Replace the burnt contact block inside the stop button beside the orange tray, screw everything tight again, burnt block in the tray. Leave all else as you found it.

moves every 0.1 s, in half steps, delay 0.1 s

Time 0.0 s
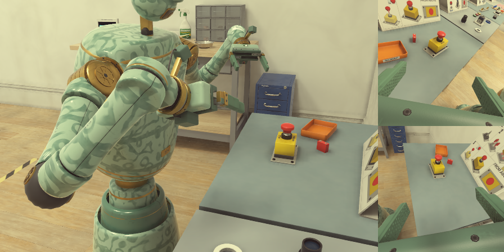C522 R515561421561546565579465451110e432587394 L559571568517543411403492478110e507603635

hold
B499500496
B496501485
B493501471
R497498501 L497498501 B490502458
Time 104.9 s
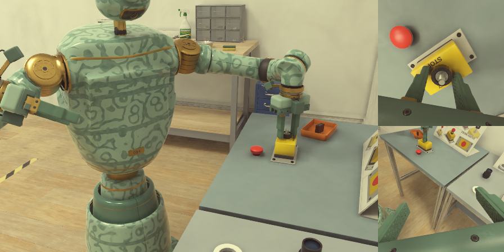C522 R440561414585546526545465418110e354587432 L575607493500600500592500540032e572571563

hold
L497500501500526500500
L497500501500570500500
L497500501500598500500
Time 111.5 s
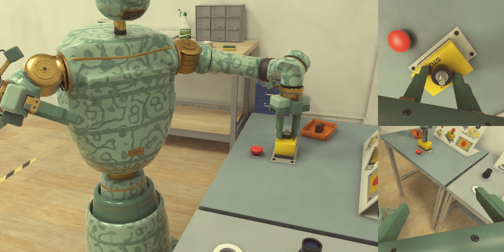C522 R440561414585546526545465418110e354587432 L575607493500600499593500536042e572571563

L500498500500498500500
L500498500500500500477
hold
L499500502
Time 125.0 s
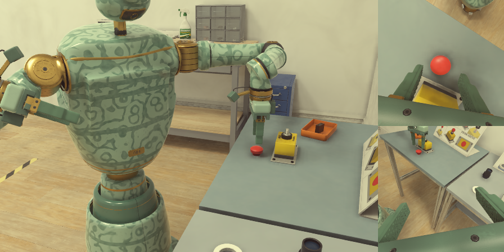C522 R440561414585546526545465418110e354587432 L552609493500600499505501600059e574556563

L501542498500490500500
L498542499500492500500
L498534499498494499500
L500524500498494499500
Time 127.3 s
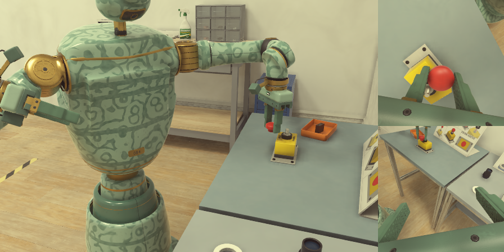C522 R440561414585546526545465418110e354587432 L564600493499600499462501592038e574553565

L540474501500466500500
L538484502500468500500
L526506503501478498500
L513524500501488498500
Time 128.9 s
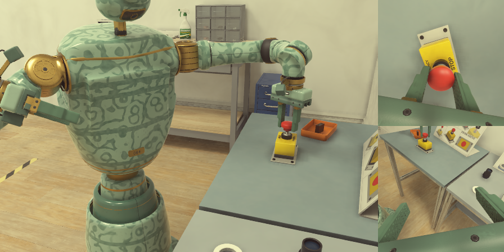C522 R440561414585546526545465418110e354587432 L575601494499600500435499576038e574554565

L500504500500578500500
L500504500500594500500
L500504500499596502500
L500504500499598502500
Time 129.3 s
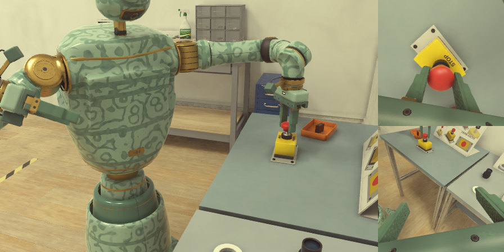C522 R440561414585546526545465418110e354587432 L575601494500600499478500598038e573553566

L500504500500598500500
L500504500500598500500
L500504500500592500500
L500504500500556500500
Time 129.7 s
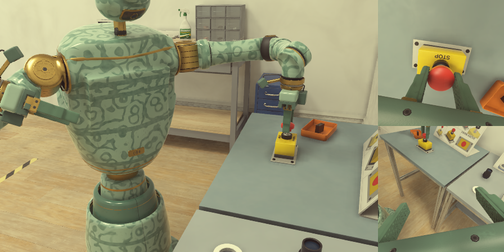C522 R440561414585546526545465418110e354587432 L575601494500600499549501587038e573551566

L500504500499520502500
hold
hold
L500504500500502500511
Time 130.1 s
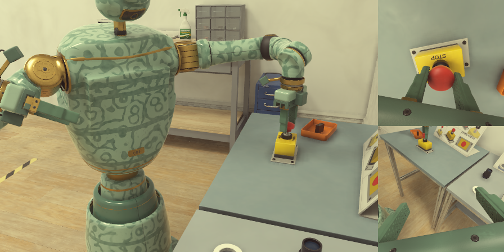C522 R440561414585546526545465418110e354587432 L575601494500600499569501572038e573551566

hold
hold
hold
L499498502500492500500
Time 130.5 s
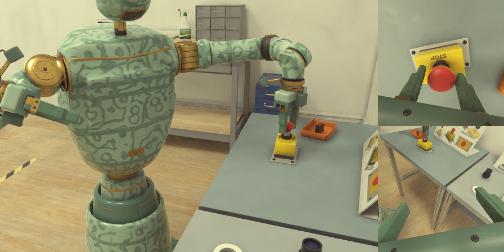C522 R440561414585546526545465418110e354587432 L575602493500600499570501572049e573551566

L500498500500454500500
L500498500500414500500
L500496500500398500500
L499496502500394500500
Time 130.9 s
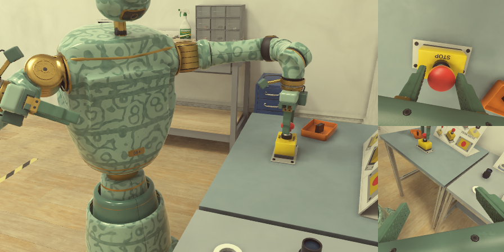C522 R440561414585546526545465418110e354587432 L575602493500600500532500595049e573552566

L499498502498394499500
L500498500498394499500
L498498499500394500500
L498500499500394500500e500502500
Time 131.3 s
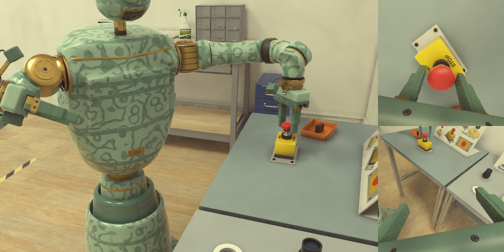C522 R440561414585546526545465418110e354587432 L575601493500600499454501589049e573554566

L500500500500394500500
L499498502500394500500
L499500502500394500500
L500500500500394500500
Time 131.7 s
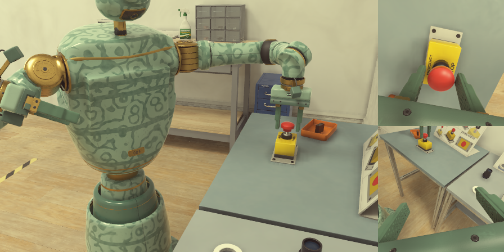C522 R440561414585546526545465418110e354587432 L575601493500600499404500527049e574555565

L500500500500394500500
L499500502500394500500
L499498502500396500500
L499498502500394500500
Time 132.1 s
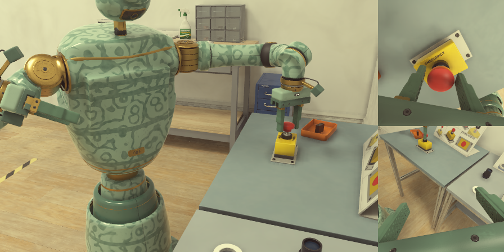C522 R440561414585546526545465418110e354587432 L575601493499600499415499448049e574557565

L500500500501394498500
L498500499500394500500
L498498499500396500500
L499500502500396500500
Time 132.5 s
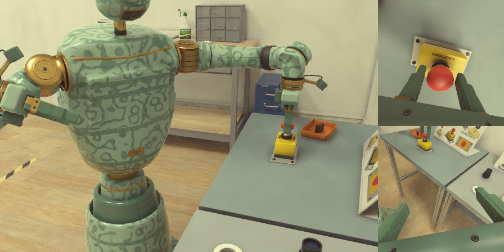C522 R440561414585546526545465418110e354587432 L575601493500600499479499402049e573560565

L500500500500394500500
L499500502502394501500
L499498502502394501500
L500498500500394500500
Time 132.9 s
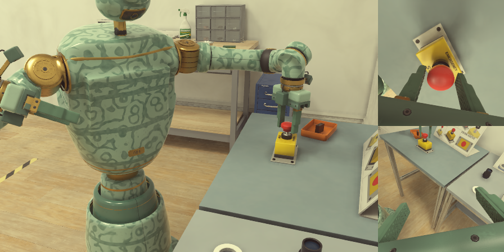C522 R440561414585546526545465418110e354587432 L575601494500600499557500418049e573563564

L500500500500394500500
L499500502500394500500e499506497
L499500502500394500500
L500498500500394500500
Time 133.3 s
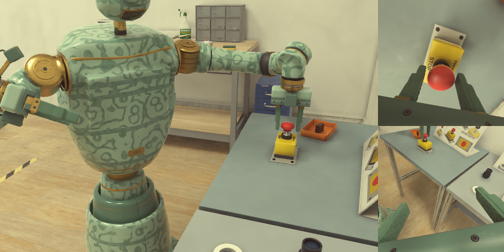C522 R440561414585546526545465418110e354587432 L575601494500600499599500485049e573566563

L498500499502396501500
L500500500500402500500
L499500502500438500500
L499498502
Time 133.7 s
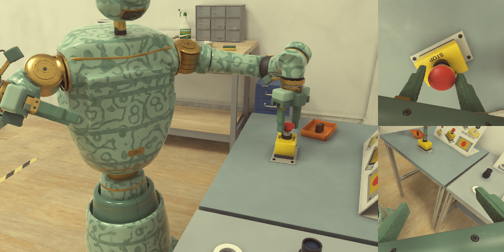C522 R440561414585546526545465418110e354587432 L575601493500600499583501556049e573569562

L500498500500498500500
L500498500500500500477
hold
hold
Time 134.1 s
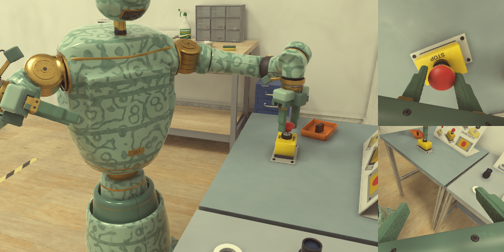C522 R440561414585546526545465418110e354587432 L575601493500600499580501559038e573569562

L497500501
L497500501500508500500
L497500501500546500500
L497500501500586500500
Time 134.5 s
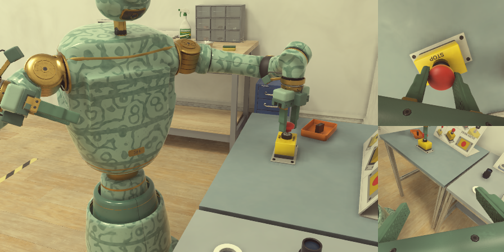C522 R440561414585546526545465418110e354587432 L575601493500600499585501553038e573569562

L497500501500604500500
L497500501500608500500
L499500502500606500500
L499500502500606500500
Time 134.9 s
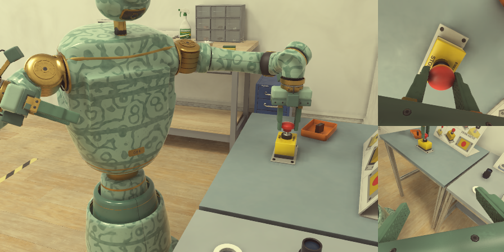C522 R440561414585546526545465418110e354587432 L575601493500600500598500478038e573565563

L499500502500606500500
L500500500500606500500
L500500500500606500500
L502500501498604499500
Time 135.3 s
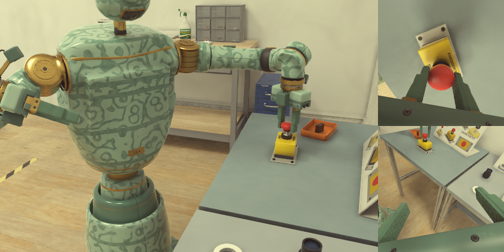C522 R440561414585546526545465418110e354587432 L575601494500600500551500414038e573562564

L502500501500606500500
L503500499500606500500
L503500499498606499500
L501500498498606499500
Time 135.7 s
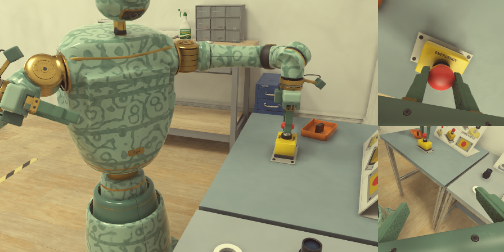C522 R440561414585546526545465418110e354587432 L575601494500600499473499404038e573559565

L501500498500606500500
L501500498500608500500
L501500498500608500500
L501500498500606500500
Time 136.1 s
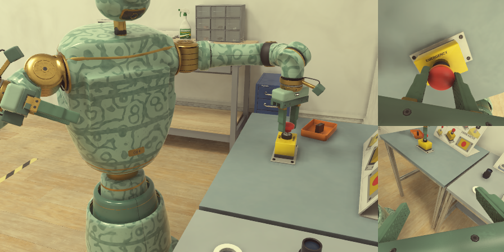C522 R440561414585546526545465418110e354587432 L575601494500600499411500454038e574557565

L501500498499606502500
L499500497499608502500
L499500497500606500500
L499500497500604500500
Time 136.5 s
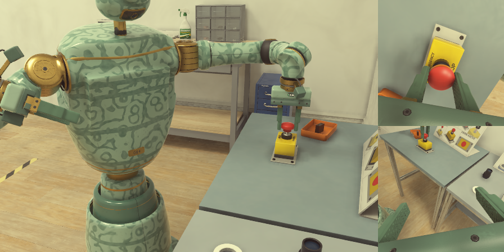C522 R440561414585546526545465418110e354587432 L575601494500600499406500533038e573555566

L499500497499606502500
L499500497499606502500
L498500499500606500500
L496500498500606500500
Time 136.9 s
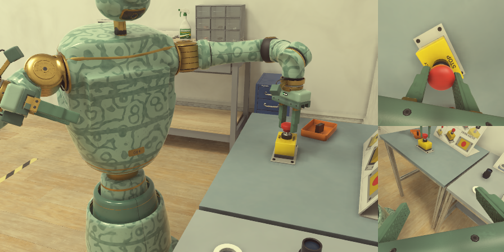C522 R440561414585546526545465418110e354587432 L575602494500600499459501591038e573553566

L496500498500606500500
L498500499500606500500
L497500501502606501500
L497500501502600501511
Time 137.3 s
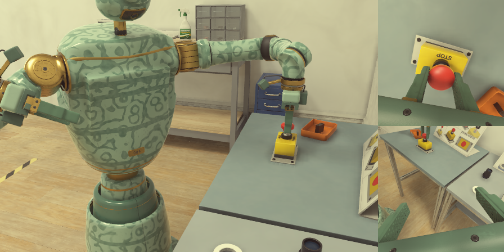C522 R440561414585546526545465418110e354587432 L575602493500600499538501592038e573551566

L497500501500560500500
L499498502500522500500
L500498500
hold
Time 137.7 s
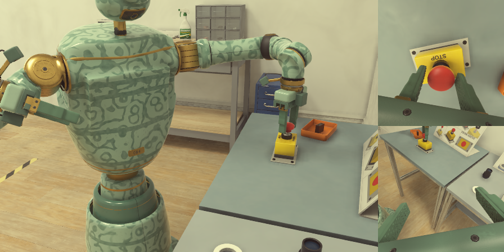C522 R440561414585546526545465418110e354587432 L575602494499600499570501571049e573550566

hold
hold
L499498502500454500500
L499498502500408500500
L499500502500394500500
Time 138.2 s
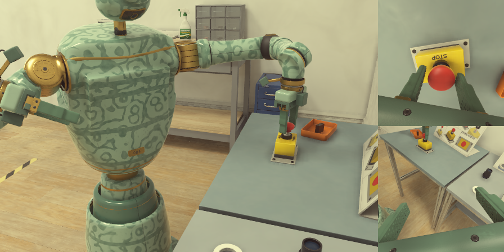C522 R440561414585546526545465418110e354587432 L575602493499600499559501580049e573551566

L500500500500394500500
L500500500500392500500e500502500
L499500502500394500500
L499498502500394500500
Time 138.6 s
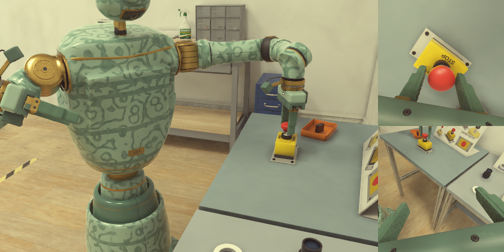C522 R440561414585546526545465418110e354587432 L575602493499600499482501598049e573552566

L500498500500396500500
L500500500500394500500
L499500502500394500500
L499498502500394500500
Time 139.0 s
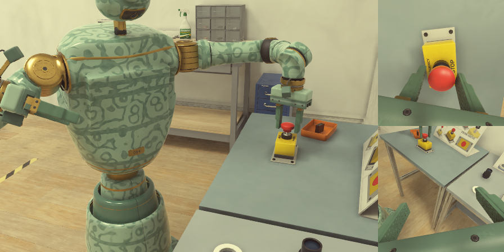C522 R440561414585546526545465418110e354587432 L575602493499600499416500555049e573554566

L500498500500394500500
L500500500500394500500
L500500500501394498500
L497500501501394498500
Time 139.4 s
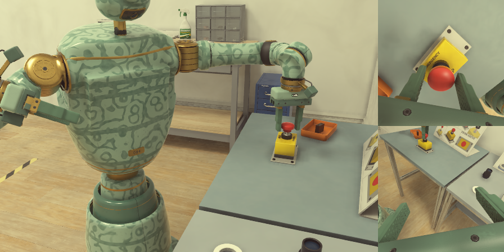C522 R440561414585546526545465418110e354587432 L575602493499600499403499476049e573556566

L497500501500396500500
L500498500500394500500
L502498501500394500500
L500500500500394500500
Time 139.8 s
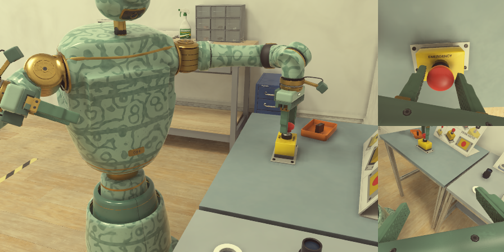C522 R440561414585546526545465418110e354587432 L575602493500600499450499413049e573559565

L497500501500394500500e500506500
L497500501500394500500
L499498502500394500500
L500500500500394500500
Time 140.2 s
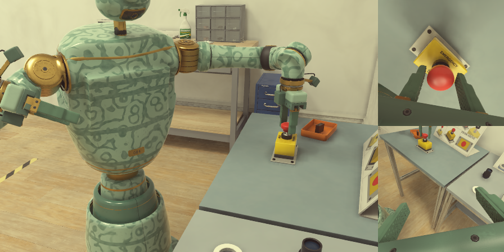C522 R440561414585546526545465418110e354587432 L575602493500600499529499404049e573561565

L500500500500394500500
L499500502502394501500
L499498502502394501500
L500498500500394500500
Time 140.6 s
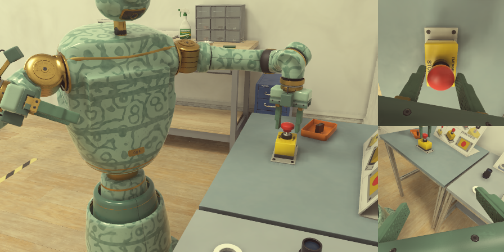C522 R440561414585546526545465418110e354587432 L575602493500600499590500456049e573564564

L500500500500394500500
L497500501500394500500
L499500502500402500500
L500500500500440500500
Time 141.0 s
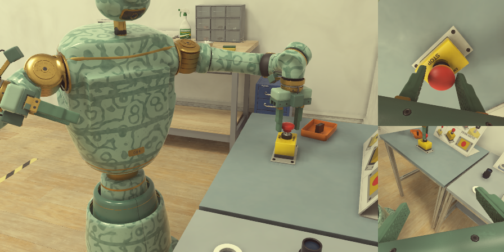C522 R440561414585546526545465418110e354587432 L575602493500600499594500535049e573567563

L500498500500480500500
hold
L499498502500502500477
hold
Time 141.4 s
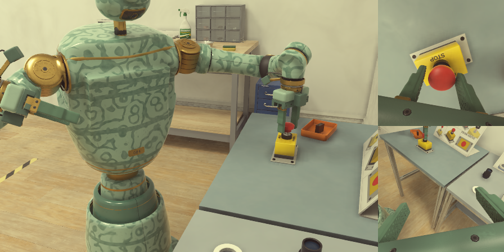C522 R440561414585546526545465418110e354587432 L575602493500600499580501559049e573569562

L500500500
hold
L498500499500508500500
L498500499499544502500
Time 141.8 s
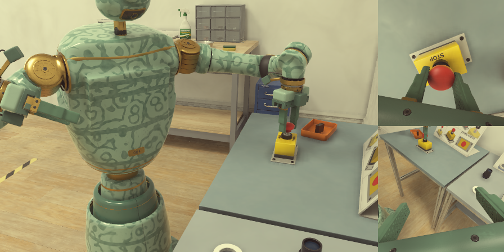C522 R440561414585546526545465418110e354587432 L575602494500600500581500559038e573569562

L497500501499586502500
L497500501500604500500
L497500501500606500500
L500500500500604500500
